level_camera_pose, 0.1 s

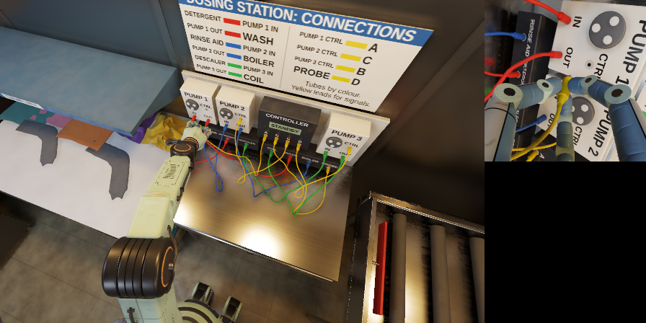R -188 742 560, 4 53 85, 43 -77 47, 9, tips 0 -13 145, 10 6 145, -11 6 146. Base. Camera 1909, -2 88 48, 100 2 0
R453685390504553585543423547009t500500500i500500500m500500500 B500500500

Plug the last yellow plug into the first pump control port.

R452686395509551586554426539000t500504498i499499499m504496497
